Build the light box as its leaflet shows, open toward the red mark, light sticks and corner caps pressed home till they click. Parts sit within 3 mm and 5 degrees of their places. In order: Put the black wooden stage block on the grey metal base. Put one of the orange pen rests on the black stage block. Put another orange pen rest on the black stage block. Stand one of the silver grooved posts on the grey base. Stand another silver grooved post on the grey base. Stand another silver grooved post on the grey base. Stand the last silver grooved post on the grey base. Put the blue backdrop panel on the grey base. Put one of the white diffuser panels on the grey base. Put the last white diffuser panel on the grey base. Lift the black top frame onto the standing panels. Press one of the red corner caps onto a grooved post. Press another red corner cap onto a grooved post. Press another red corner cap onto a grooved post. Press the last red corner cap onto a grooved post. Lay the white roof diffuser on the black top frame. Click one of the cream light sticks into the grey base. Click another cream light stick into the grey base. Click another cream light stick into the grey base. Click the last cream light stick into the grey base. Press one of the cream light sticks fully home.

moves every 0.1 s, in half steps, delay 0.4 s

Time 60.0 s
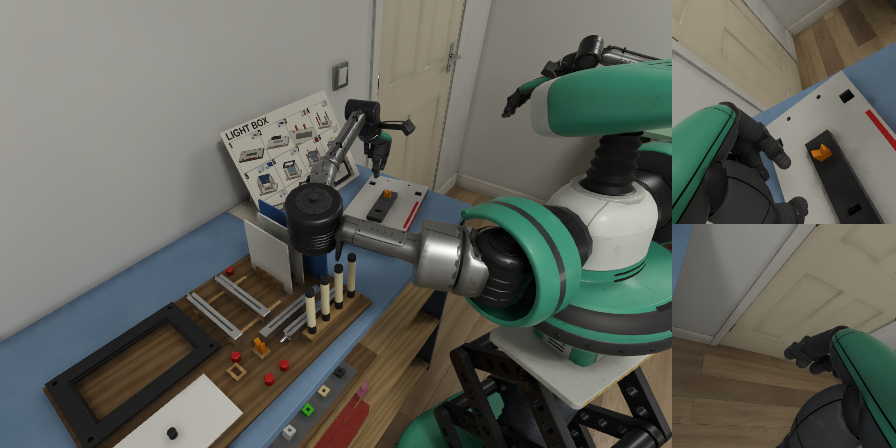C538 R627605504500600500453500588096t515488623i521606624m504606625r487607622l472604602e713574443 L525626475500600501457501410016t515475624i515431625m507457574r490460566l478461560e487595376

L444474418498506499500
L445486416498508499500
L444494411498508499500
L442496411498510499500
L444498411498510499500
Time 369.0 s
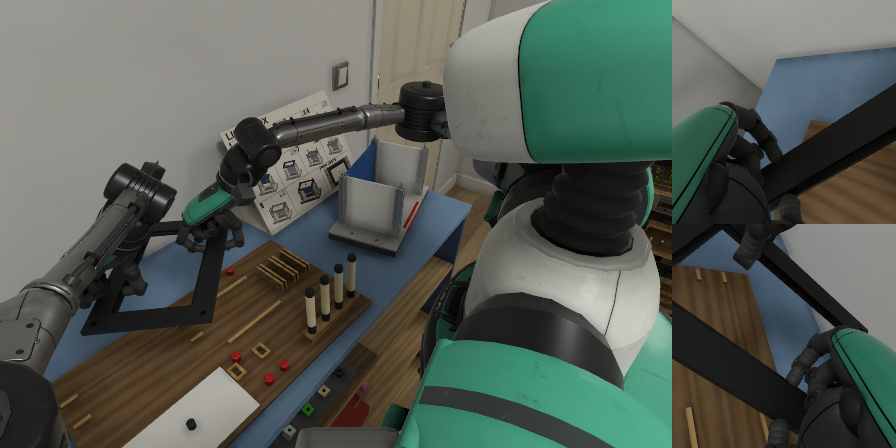C538 R443614380503600501401503490018t516524607i517568608m507545563r490543556l478542551e538568427 L410612352500600502599500511018t517476607i518431608m506455563r490457556l478458550e448556268

B499462464
B498455457
B498450453
B498446448
B498442445
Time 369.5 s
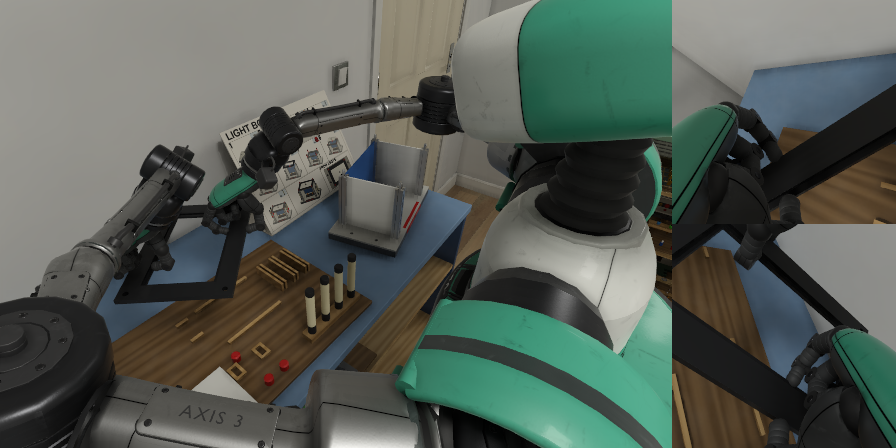C538 R453614396503600501400503497018t516524607i517568608m507545563r490543556l478542551e549568435 L418612370500600502600499504018t517476607i518431608m506455563r490457556l478458550e450556281

B498440443
B498440443
B497442444
B497445447
B498448451
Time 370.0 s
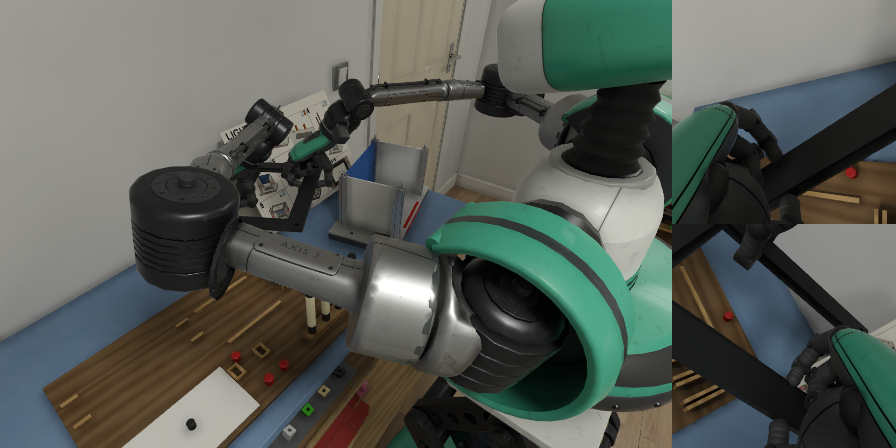C538 R486614436503600501401503515018t516524607i517568608m507545563r490543556l478542551e586568456 L448612417501600502599500485018t517476607i517431608m506455563r490457556l478458550e461556323

B499453456
B499460462
B500468469
B500476477
B500485486
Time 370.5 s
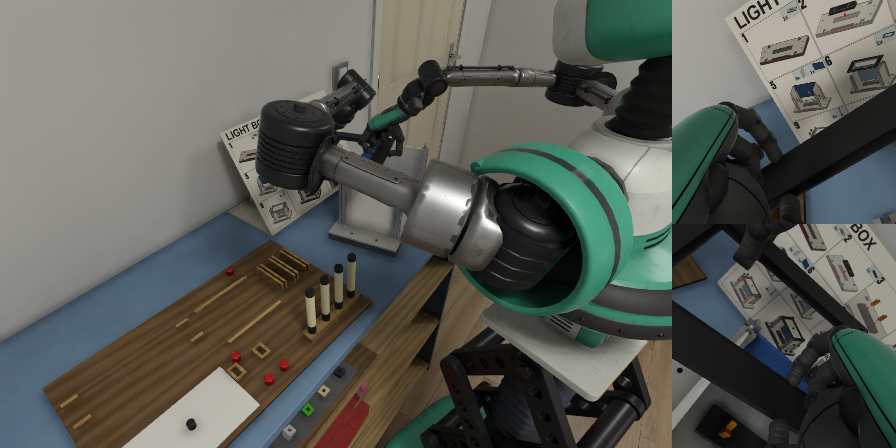C538 R530614471503600500406503534018t516524607i517568608m507545563r490543556l478542551e632568471 L488612460501600501594500466018t517476607i517431608m506455563r490457556l478458550e482556366

B500494494
hold
hold
hold
Lt501494498
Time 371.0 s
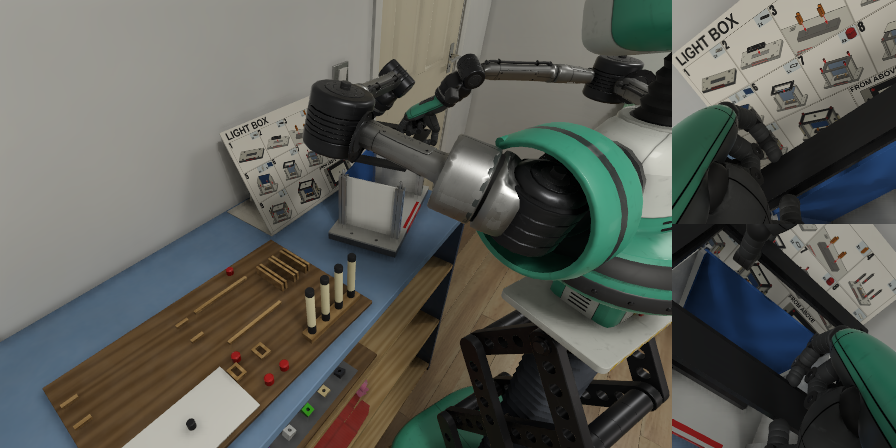C538 R551614485503600499410503543018t516524607i517568608m507545563r490543556l478542551e656568475 L509612477500600501591500458018t517476607i518431608m506455563r490457556l478458550e497556386

hold
hold
hold
hold
hold
